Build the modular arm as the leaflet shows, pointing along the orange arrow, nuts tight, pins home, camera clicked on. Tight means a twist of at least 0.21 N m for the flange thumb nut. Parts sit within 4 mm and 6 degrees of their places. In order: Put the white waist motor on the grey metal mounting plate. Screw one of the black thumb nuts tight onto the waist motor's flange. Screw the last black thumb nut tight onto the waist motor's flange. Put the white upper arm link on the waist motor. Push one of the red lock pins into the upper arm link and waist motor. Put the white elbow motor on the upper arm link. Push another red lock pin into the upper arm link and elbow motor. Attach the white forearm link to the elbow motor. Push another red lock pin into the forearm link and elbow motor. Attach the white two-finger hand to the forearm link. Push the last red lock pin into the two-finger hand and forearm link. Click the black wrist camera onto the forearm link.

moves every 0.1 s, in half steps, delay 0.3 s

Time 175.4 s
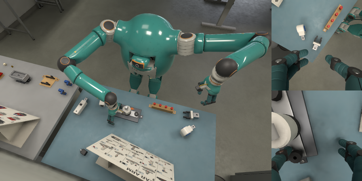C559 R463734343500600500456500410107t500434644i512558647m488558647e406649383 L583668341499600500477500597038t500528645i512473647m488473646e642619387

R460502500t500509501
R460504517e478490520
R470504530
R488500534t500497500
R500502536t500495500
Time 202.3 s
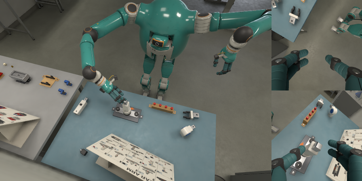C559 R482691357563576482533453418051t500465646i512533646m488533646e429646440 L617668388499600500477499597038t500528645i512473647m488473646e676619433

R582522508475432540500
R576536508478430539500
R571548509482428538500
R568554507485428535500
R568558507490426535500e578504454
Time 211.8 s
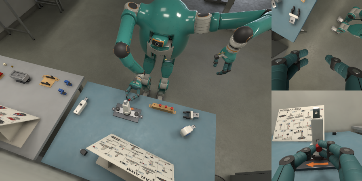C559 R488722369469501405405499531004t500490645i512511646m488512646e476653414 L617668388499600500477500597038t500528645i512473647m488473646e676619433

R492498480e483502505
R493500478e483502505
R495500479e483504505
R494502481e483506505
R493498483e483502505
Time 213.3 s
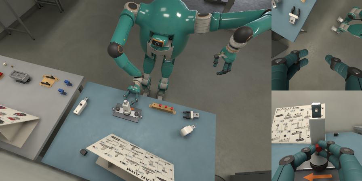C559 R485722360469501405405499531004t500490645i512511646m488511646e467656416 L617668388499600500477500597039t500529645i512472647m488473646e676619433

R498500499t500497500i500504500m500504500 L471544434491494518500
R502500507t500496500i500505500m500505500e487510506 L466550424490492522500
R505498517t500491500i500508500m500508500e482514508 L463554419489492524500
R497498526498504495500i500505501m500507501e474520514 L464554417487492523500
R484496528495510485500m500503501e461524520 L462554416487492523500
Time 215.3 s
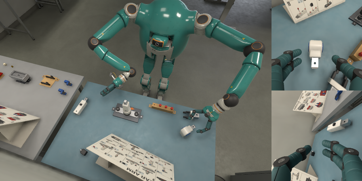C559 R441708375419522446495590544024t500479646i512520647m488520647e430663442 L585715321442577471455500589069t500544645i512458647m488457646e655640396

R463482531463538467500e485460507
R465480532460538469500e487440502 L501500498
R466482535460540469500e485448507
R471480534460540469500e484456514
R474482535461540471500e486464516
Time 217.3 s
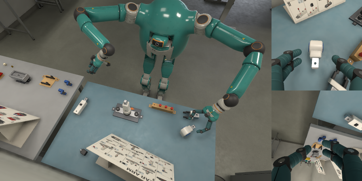C559 R421690413435576507497507400024t500479646i512520647m488520647e415630468 L585714320442576471455500589069t500544645i512458647m488457646e655640396

R513478530470554483500
R515478529472554484500
R517478530472554484500
R520478528474554484500
R520476528476556483500
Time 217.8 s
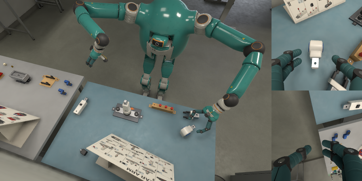C559 R425684422453588511449484415024t500479646i512520647m488520647e413627478 L585715320442577471455500589069t500544645i512458647m488457646e655640396

R522474527476556483500
R524474528476556483500
R524474528479556482500
R524472528481558481500
R527470527484558479500
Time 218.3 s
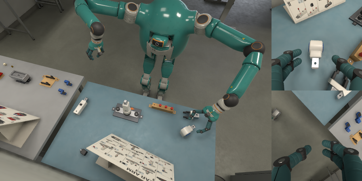C559 R431678429472596509412478457024t500479646i512520647m488520647e413623491 L585715320442577471455500589069t500544645i512458647m488457646e655640396

R527470527486558480500
R525474526488552481500
R522476521489546483500
R517482517492536487500
R510488512495524492500
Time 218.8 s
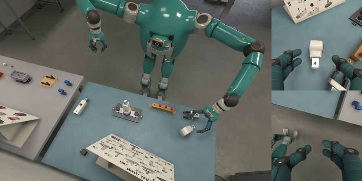C559 R438671437493600503401492510024t500479646i512520647m488520647e414619504 L585715320442577471455500589069t500544645i512458647m488457646e655640396

R506494506498512495500 L500500500
R502498501499504497500
hold
hold
L491512495
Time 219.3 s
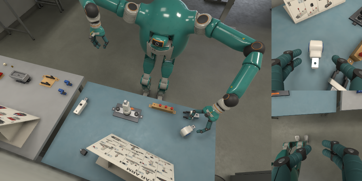C559 R442668439500600499405500530024t500479646i512520647m488520647e416617510 L585715321442577471455500589069t500544645i512458647m488457646e655640396

L481524487499500502500
R500500500 L471538481
L465544479
L467542484
L475532487498500499500
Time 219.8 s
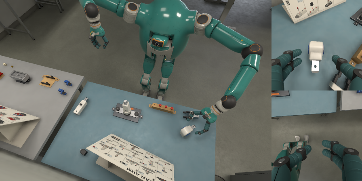C559 R441668439500600499405500530024t500479646i512520647m488520647e416617510 L582719318442576471455500589069t500544645i512458647m488457646e651644393

L484522490
L489516496
L494510498
L498504499
hold
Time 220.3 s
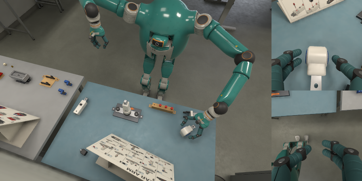C559 R441668439500600499405500530024t500479646i512520647m488520647e416617510 L576727315442576471455500589069t500544645i512458647m488457646e645650389

hold
Lt500491500i500508500m500509500
Lt500488500i500512500m500512500
Lt500488500i500512500m500512500
Lt500488500i500512500m500512500
Lt500496499i500503499m500503499
Lt500486497i500510498m500509498
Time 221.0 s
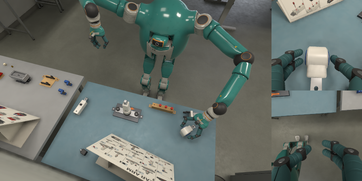C559 R441668439500600499405500530024t500479646i512520647m488520647e416617510 L575728315442576471455500589053t500535645i512465647m488465647e645650389

Lt500475491i500518495m500518495
Lt500469487i500524492m500523493
Lm500523493
Lt500469487i500527491m500526492
L500496500
L500488500
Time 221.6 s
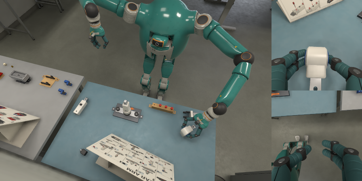C559 R441668439500600499405500530024t500479646i512520647m488520647e416617510 L575728315442576471455500589042t500529645i512470646m488470646e645650389

L500478500
L500468500
L500464500
L500464500
L499476502
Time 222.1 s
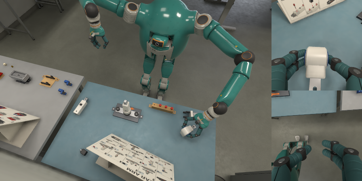C559 R441668439500600499405500530024t500479646i512520647m488520647e416617510 L575725315442576471455500590041t500529645i512470646m488470646e646648389

hold
hold
hold
L483490507500504500500
L463480514501510498500
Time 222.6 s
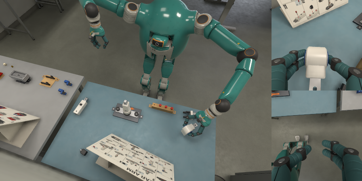C559 R441668439500600499405500530024t500479646i512520647m488520647e416617510 L575719315442576471455500589041t500529645i512470646m488470646e647645390

L441468523501514498500e477476487
L428464529501516496500
L416458533501520496500
L412458536501522496500
L408454537501522498500
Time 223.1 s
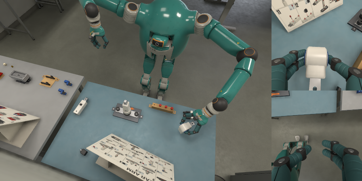C559 R441668439500600499405500530024t500479646i512520647m488520647e416617510 L566714318441577476462500593041t500529645i512470646m488470646e642641388

L408454537501522498500
L408454537501522498500e449478484
L408454537500522500500e442476483
L408454537500522500500
L409454535500520500500
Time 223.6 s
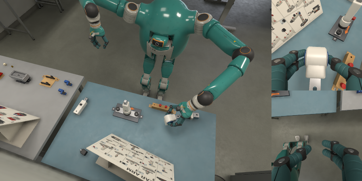C559 R441668439500600499405500530024t500479646i512520647m488520647e416617509 L542703328439578488481500598041t500529645i512470646m488470646e630636382

L411456536500520500500
L411454536499522502500
L408452537499522502500
L408456537499520502500
L408454537501522503500e415488501
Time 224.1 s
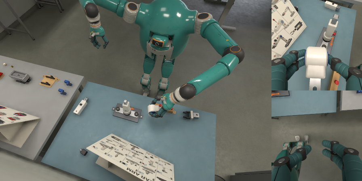C559 R441668439500600499405500530024t500479646i512520647m488520647e416617510 L517691338438578501501500600041t500529645i512470646m488470646e612633379

L408454537501522503500
L416460533499520502500
L425466530499516504500
L451492518499510502500
L475512510499506502500
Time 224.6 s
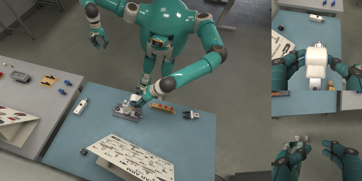C559 R441668439500600500405500530024t500479646i512520647m488520647e416618509 L492679348438577514521500598041t500529645i512470646m488470646e589631380

L493514502
hold
hold
hold
L500506500
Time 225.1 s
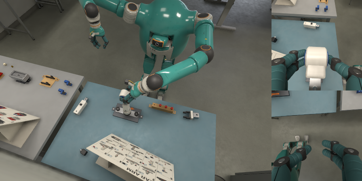C559 R441668439500600499404500530024t500479646i512520647m488520647e416618509 L482679352438577518529501596041t500529645i512470646m488470646e582633381

L500510500
L500512500
L500510500
L500508500
L500506500
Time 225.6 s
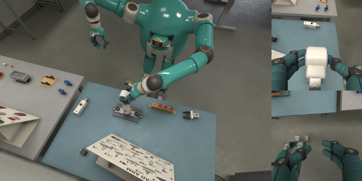C559 R441668439500600499405500530024t500479646i512520647m488520647e416618510 L482680352438577518528501596041t500529645i512470646m488470646e582634381

L500506500
L502506501
L502508501
L500508500
L500506500
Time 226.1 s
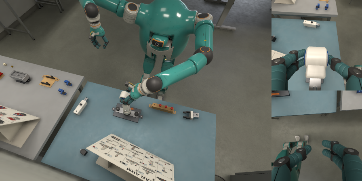C559 R441668439500600499405500530024t500479646i512520647m488520647e416618510 L482683352438576518528501596041t500529645i512470646m488470646e582635381

hold
hold
hold
L500502500
L500508500
L499514502
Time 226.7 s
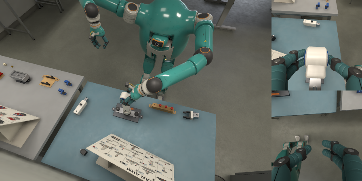C559 R441668439500600499405500530024t500479646i512520647m488520647e416618510 L482684351438577518528501596041t500529645i512470646m488470646e582636381

L499518502
L500520500
L500518500
L500512500
L500508500
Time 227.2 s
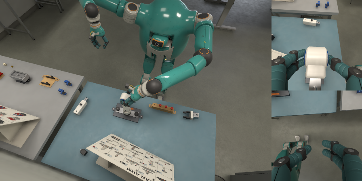C559 R441668439500600499405500530024t500479646i512520647m488520647e416618510 L482688352438577518528501596041t500529645i512470646m488470646e582638381

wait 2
L499504502t500484496i500514497m500514497
Lt500501500i500501500m500501500
Lt500502500i500499500m500499500
Lt500502500i500497500m500497500
Lt500503500i500496500m500496500
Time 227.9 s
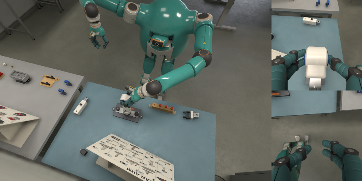C559 R441668439500600499405500530024t500479646i512520647m488520647e416618510 L482690351438576517528501596043t500530645i512469647m488469646e582639381

Lt500508500i500492500m500492500
Lt500509500i500492500m500492500
Li500495500m500495500
hold
Lt500502501
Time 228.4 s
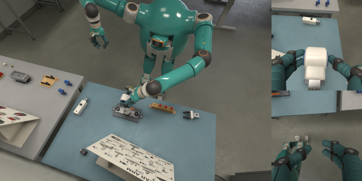C559 R441668439500600499405500530024t500479646i512520647m488520647e416618510 L482691352438577518528501596058t500537645i512462647m488462646e582640381

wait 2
L505496498
L510488497
L518478496
L528468493
L546464495496504494500
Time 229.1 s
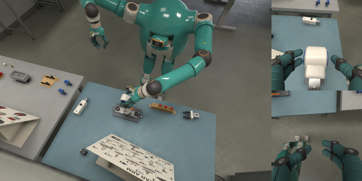C559 R441668439500600499405500530024t500479646i512520647m488520647e416618510 L483689351438577518528501596064t500541646i512460647m488460646e583639380

L570466502491508488500e556452497
L590476511486512484500
L598488516484514479500
L601500520483518477500
L601498521485520477500
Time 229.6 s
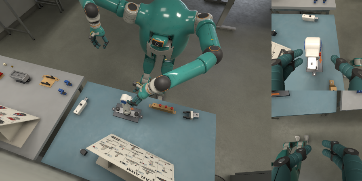C559 R441668439500600499405500530024t500479646i512520647m488520647e416617510 L498681351444582516533505594064t500541646i512460647m488460646e596629379

L599506521485520476500
L592518521484520473500e547470513
L575544516486520474500
L553572513487520472500
L537594509489520473500
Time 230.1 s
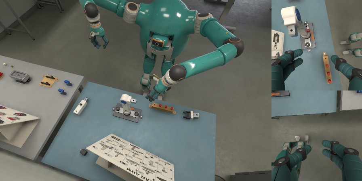C559 R441668439500600499405500530024t500479646i512520647m488520647e416617510 L525683357466593510551510586064t500541646i512460647m488460646e614621382

L527598508490522475500
L523598506490520475500e467524490
L521592506491518478500e463524491
L518578504493514483500
L511558504496508488500
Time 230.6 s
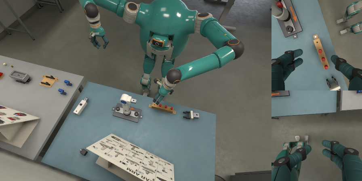C559 R441668439500600499405500530024t500479646i512520647m488520647e416617510 L537707360490599504568504573064t500541646i512460647m488460646e610625380

L506538502498504493500
L502516501
hold
hold
hold
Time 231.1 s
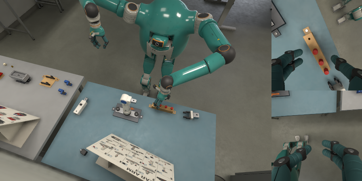C559 R441668439500600499405500530024t500479646i512520647m488520647e416618510 L540720360500600501573499568064t500541646i512460647m488460646e605631379

L499512497499500502500t500492500i500508500m500508500
L499526497t500488500i500512500m500512500
L499532497t500488500i500512500m500512500
L500528500t500487500i500512500m500512500
L500522500t500496499i500503500m500502500
L500516500t500486496i500511498m500510498
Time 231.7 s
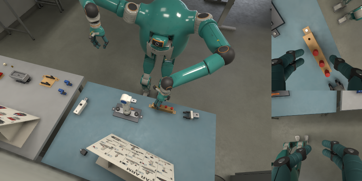C559 R441668439500600499405500530024t500479646i512520647m488520647e416618510 L540724360499600501573500568048t500533646i512468647m488468646e605634378

L500510500t500496500i500504500m500505500
Lt500489497i500509498m500509498
Lt500502502i500500501m500500501
Lt500503501m500499501
Lt500500502i500502501m500501501
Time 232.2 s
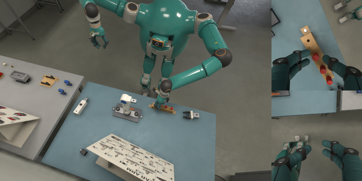C559 R441668439500600499405500530024t500479646i512520647m488520647e416618510 L539728360499600501573500568023t500520644i512479646m488479646e604636378

Lt500496500i500504500m500504500
Lt500495500i500505500m500505500
Lt500495500i500505500m500504500
Lt500496500i500505500m500504500
Lt500495500i500505500m500504500
